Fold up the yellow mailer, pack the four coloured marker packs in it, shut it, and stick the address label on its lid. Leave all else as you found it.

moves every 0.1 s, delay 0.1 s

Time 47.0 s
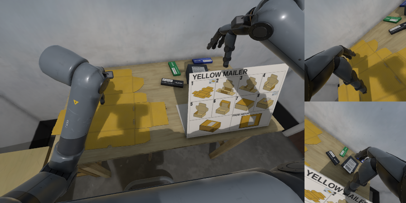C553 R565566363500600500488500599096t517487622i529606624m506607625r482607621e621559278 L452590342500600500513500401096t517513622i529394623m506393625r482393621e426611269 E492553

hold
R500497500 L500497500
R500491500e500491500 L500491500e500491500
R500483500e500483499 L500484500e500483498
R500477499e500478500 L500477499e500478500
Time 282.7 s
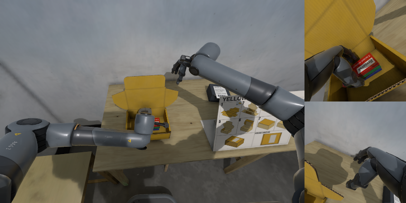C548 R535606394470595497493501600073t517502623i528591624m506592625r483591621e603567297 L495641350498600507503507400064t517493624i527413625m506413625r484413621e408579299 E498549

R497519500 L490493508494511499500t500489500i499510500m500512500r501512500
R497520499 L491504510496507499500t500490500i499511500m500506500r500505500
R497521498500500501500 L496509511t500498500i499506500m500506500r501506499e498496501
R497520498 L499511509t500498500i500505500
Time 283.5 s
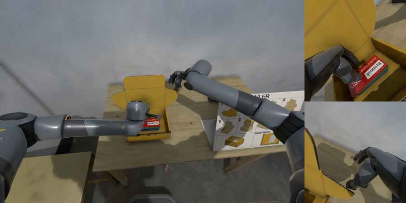C548 R532623393469595497493501600073t517502623i528591624m506592625r483591621e601575296 L491643356500600500490500400029t517476623i525432624m506430624r485428621e406576299 E498549

Lt500501500i500498500m500499500
Lt500501501i500498500m500499500
Lt500502501
hold
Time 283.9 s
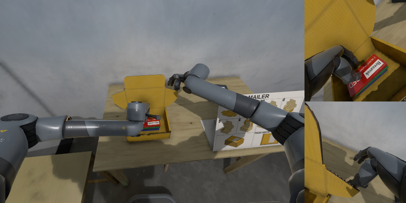C548 R531624393469595497493500600073t517502623i528591624m506592625r483591621e601574296 L491644357500600500490500400030t517476623i526430625m506430624r485428621e406576300 E498549

Lt500502501
R500501502
R500501503 Lm500499500
Lt500503501
Lm500498500
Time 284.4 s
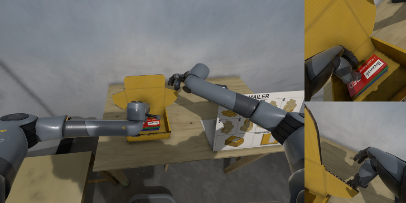C548 R531624393469595497493500600073t517502623i528591624m506592625r483591621e600574297 L492644357500600500490500400030t517476623i526430625m506430624r485428621e406576300 E498549

hold
Lm500498501
R500500500
R500500491 Lt500504501
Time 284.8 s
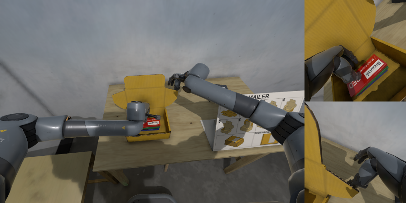C548 R531624393469595497493500600073t517502623i528591624m506592625r483591621e601574297 L492643357500600500490500400031t517476624i526430625m506429625r485428621e406576300 E498549

R501500479501500501500
R501500473502500503500
R500502471502501506500 Lm500498500
R496503474502501509500t500498500 Lr500500501
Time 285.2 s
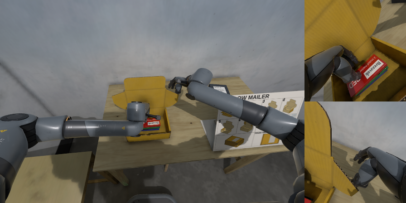C548 R531624383465594500494497600070t517504623i528591624m506592625r483591621e607576288 L492643357500600500490500400029t516475624i526429625m506430625r485429621e406576300 E498549

R491503478502501513500t500497500 Lt501505501
R486503484502501516500 Lm500497500
R483503490502502518500t501496500 Lt501506501
R481502497501502518500t501496500 Lm500496500
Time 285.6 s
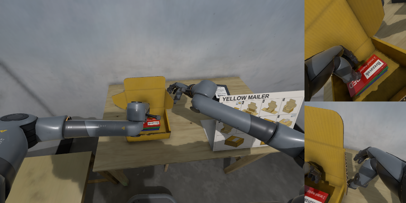C548 R526624376448585504496493600071t516504624i528591624m506592625r483591621e610580281 L491643357500600500490500400030t517476624i526429625m506431625r485429621e406576300 E498549

R480502502501502518500t501496500
R480503507501503518500t502497500
R480503511501504518500 L499506500t501506500
R480502516501503514500
